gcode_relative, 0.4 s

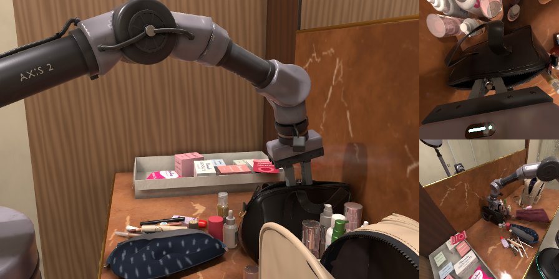R 690 225 125, 25 17 -95, -97 4 -24, 23. Camera 325 -524 443, 19 95 -23, 98 -20 0

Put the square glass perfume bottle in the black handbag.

G91 G1 X7.5 Y5.6 Z-25.2 A0.0 B0.0 C0.0 S0.1
